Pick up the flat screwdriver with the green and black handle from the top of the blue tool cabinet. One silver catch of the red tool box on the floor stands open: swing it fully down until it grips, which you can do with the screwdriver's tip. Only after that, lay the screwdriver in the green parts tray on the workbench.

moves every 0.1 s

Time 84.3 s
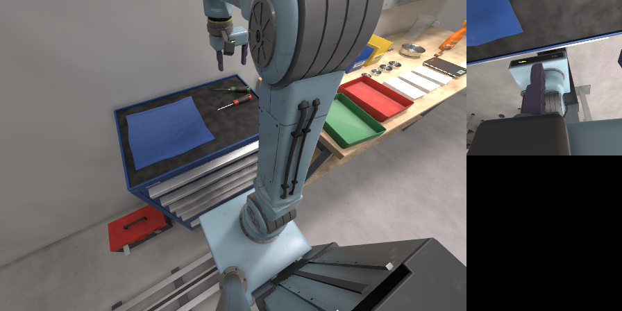C557 R490569376500600500588500547072e517517299

hold
R503505506500497500500
R508512514500492500500
R515519524500487500500
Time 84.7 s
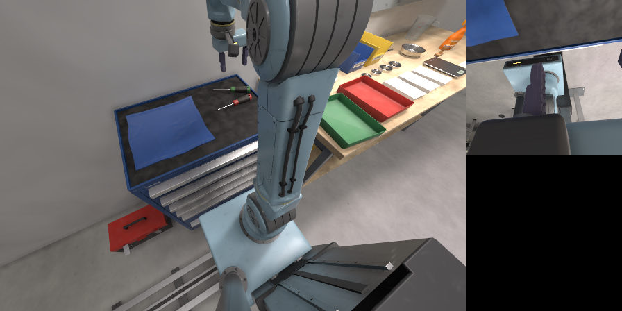C557 R492572380500600500584500554072e517518301

R521525532500482500500
R524530538500479500500
R524532540500478500500
R525533540501477500500
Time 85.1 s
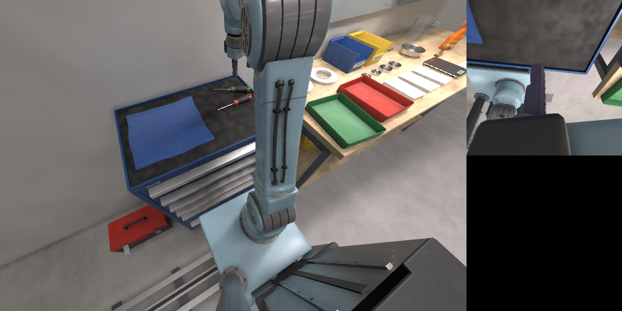C557 R502585397500600499563501578072e515522315

R525532540501477500500
R526531540500477500500
R525532539500477500500
R525530537501478500500
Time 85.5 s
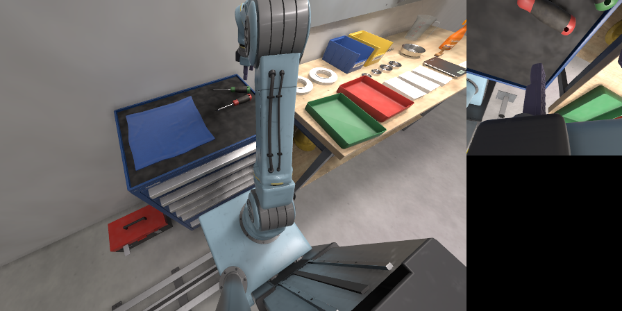C557 R513599414500600499533501595072e517530332

R525529535501479500500
R521525530500482501500
R514519523500487501500
R507510513501493500500
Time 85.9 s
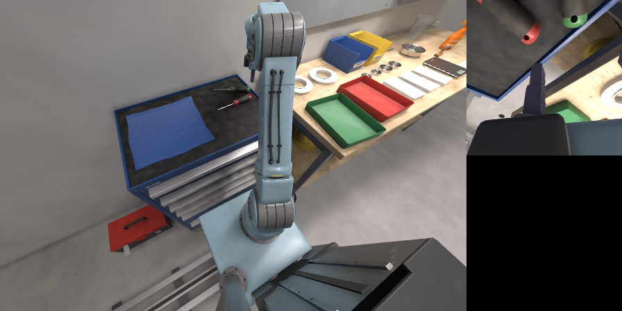C557 R521609425500600499510501600072e522539345

R502504505
hold
hold
R490507505500499500493
R479515509500499500482
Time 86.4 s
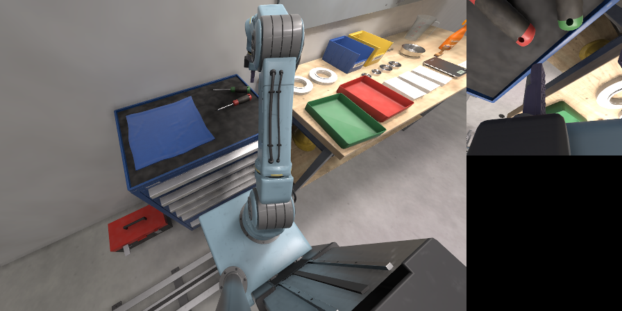C557 R519610427500600500508500600072e521540348

R471524511500499500500
R470527511500499500487
R478528509
R488526505
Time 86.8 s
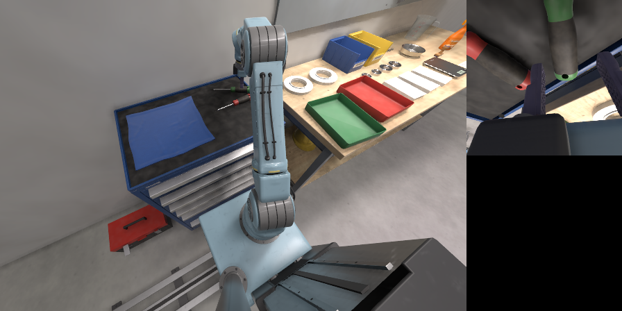C557 R508621431500600499507501600051e516547353

R497523502
R499520502501500500492
R500513502
R500504502500500500460
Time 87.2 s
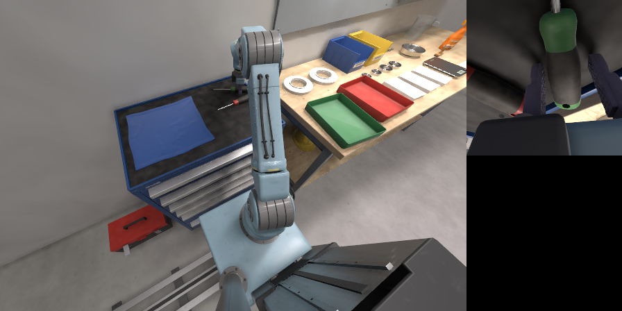C557 R507630432500600500507500600043e515550356

R500500501500500500460
R500500500500500500463
R500500500
hold
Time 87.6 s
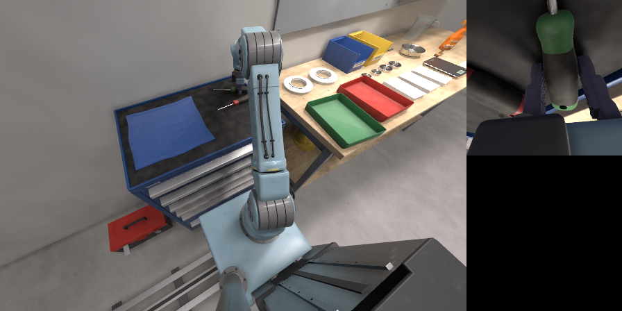C557 R507630432500600500507500600033e515550356

hold
R500487500
R499473500500502500500
R499458498500504500500
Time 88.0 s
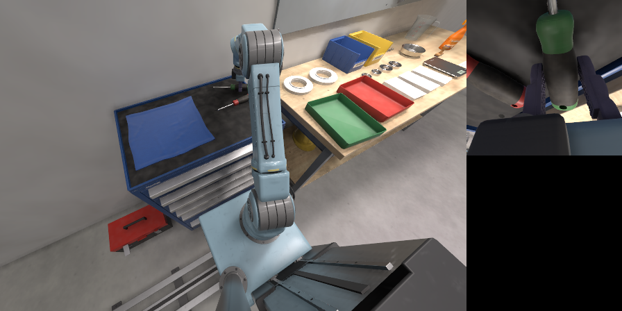C557 R507624432500600500508500600032e515548355

R499452493499506499500
R495454478497511497500
R488464461496516495500
R483477450494519494500
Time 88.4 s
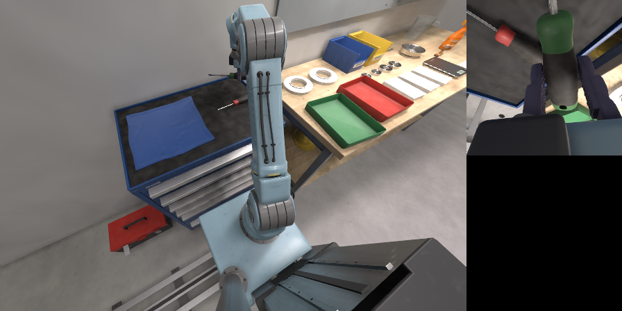C557 R505606423504600496524503597032e513540345

R481485443493521493500
R480489442493522492500
R478489440493522492500
R479489442493521493500
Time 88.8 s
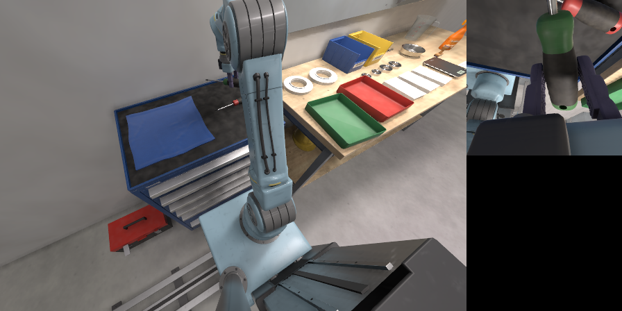C557 R496599398512598485554507584032e507529329

R480488443493521493500
R480487442492522492500
R481487442492522492500
R481488444493521493500
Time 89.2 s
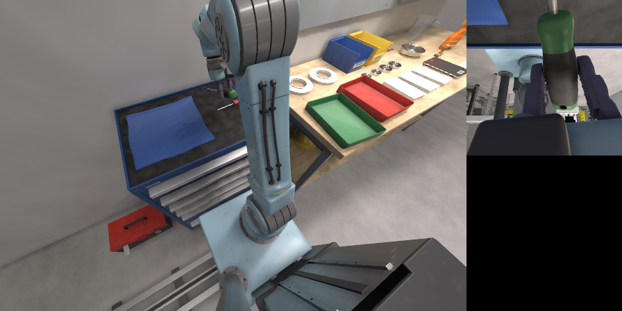C557 R488594374515594470579507561032e507523315

R479487444493521493500
R479489445493520493500
R481491450493519493500
R486494460495515495500
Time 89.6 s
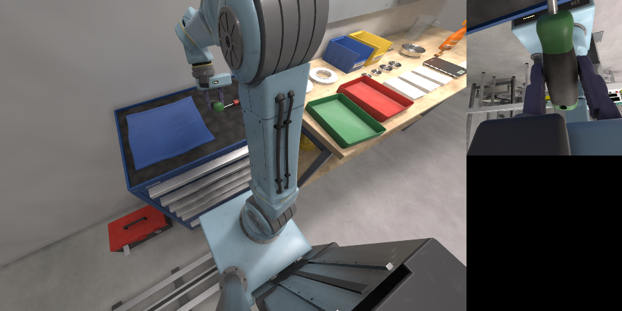C557 R480589351513590458594502534032e509519303

R491496472496510497500
R496498485
R499500496499501499500
hold
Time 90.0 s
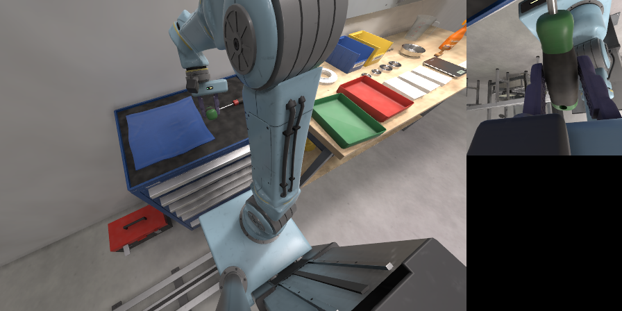C557 R477588343512588453597500526032e511518300

hold
hold
B500503500
B500508500
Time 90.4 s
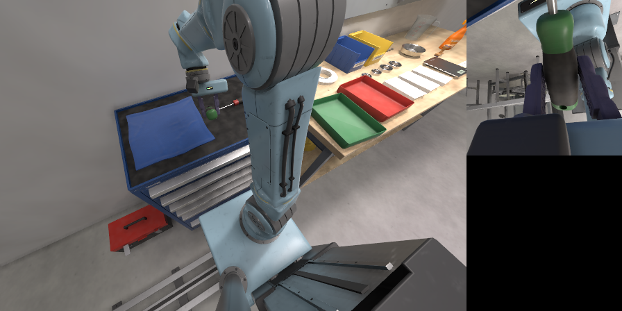C557 R477588343512588453597500526032e511518300

B500514500
B500520500
B500526500
B500531500
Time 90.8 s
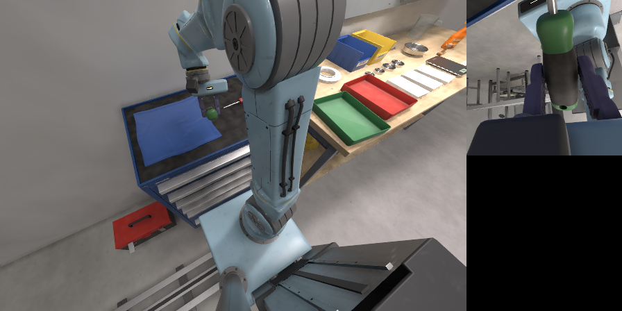C557 R477588343512588453597500526032e512518301

B499536500
B499541500
B500545500
R499500500 B500549500
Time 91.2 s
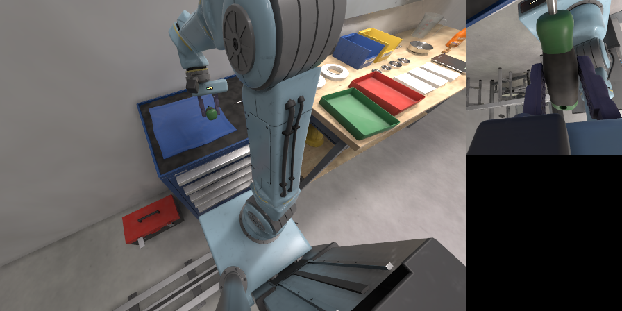C557 R477588343512588453597500526032e513518301

B500554500
B499558500
B499562500
B500564500
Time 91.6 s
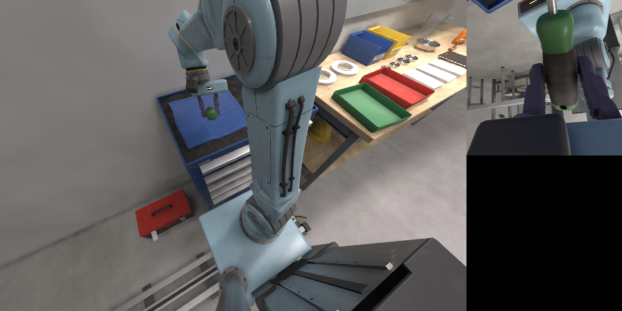C557 R477588343512588453597500526032e513518302

B499567500
B499567500
B500570499
B500572499
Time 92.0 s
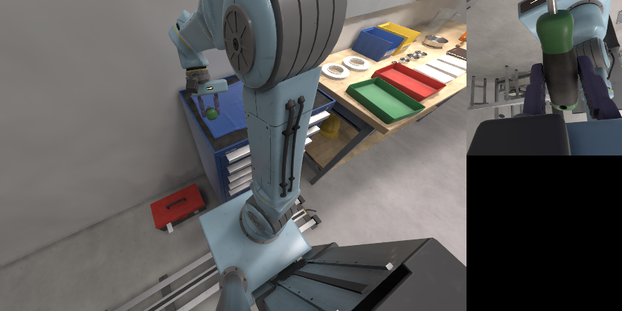C557 R477588343512587453597500526032e514518302

B499571500
B499571500
B499571500
B499571500
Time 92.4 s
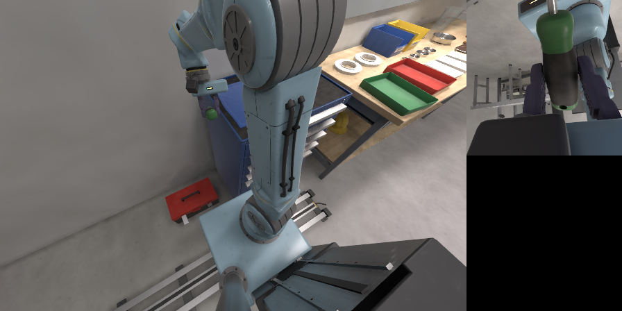C557 R477588343512588453597500526032e514518302

B500568500
B500567500
B499565500
B499562500
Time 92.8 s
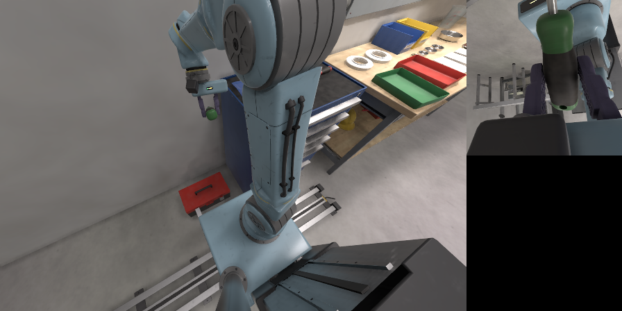C557 R477588343512588453597500526032e513518302

B499560500
B499556500
B500551500
B500547500
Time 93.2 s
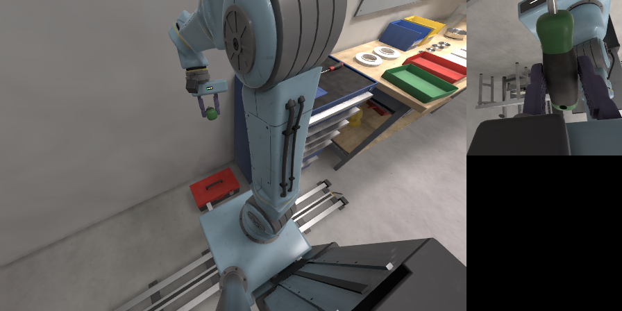C557 R477588343512588453597500526032e513518301

B499544500
B499539500
B500533500
B500528500
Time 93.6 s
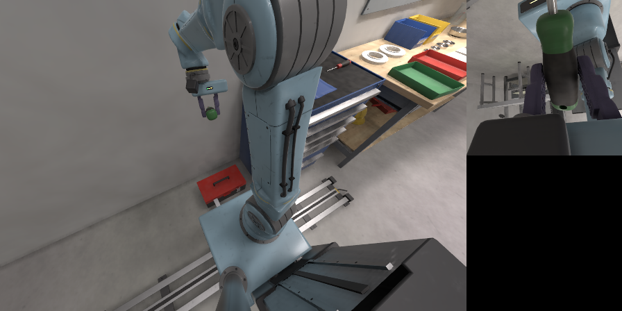C557 R477588343512588453597500526032e512518301

B500523500
B500517500
B500511500
hold
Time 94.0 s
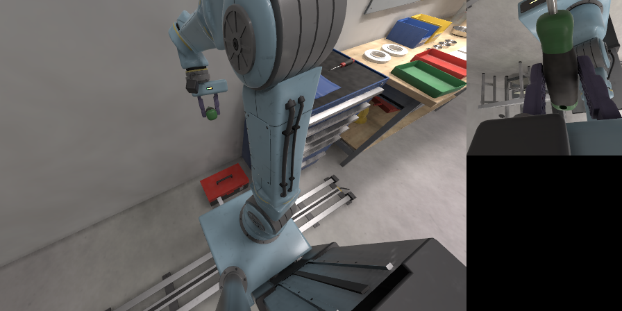C557 R477588343512588453597500526032e511518300

hold
hold
hold
hold
hold
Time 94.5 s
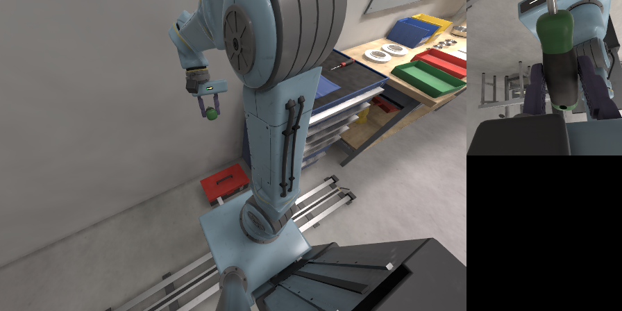C557 R477588343512588453597500526032e510518300

R500500500
R500504500e500504500
R500510500e500510500
R500516500e500516500
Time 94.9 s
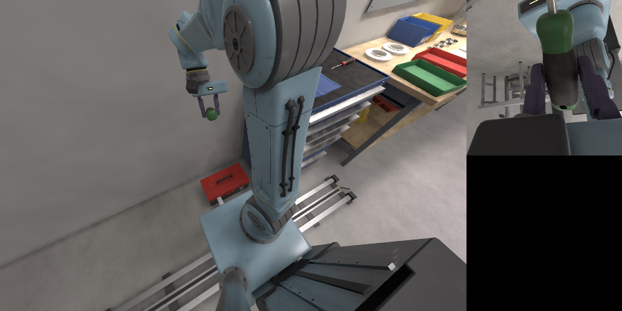C557 R477588343512588453597500526032e510517300

R500521500e500520500
R500525500e499522501
R500526500e499522501
R500522500e500521500
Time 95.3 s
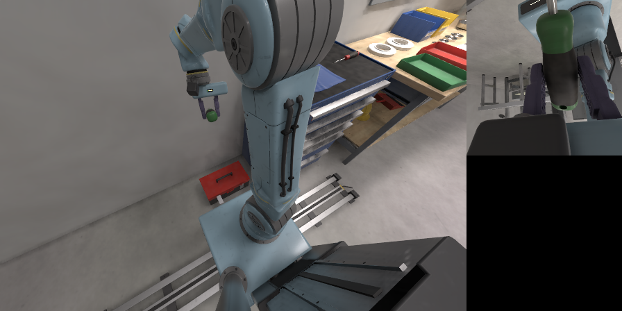C557 R477590343512587453597500526032e510517300

R500520500e500521500
R500520500e500520500
R500519500e500520500
R500519500e500520500
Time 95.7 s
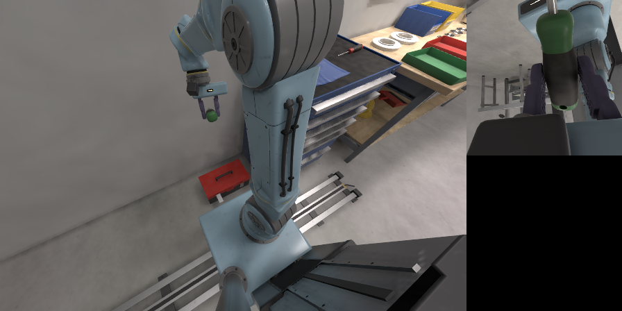C557 R477590343512588453597500526032e510517300

R500520500e500520500
R500520500e500520500
R500520500e500521500
R500520500e500521500
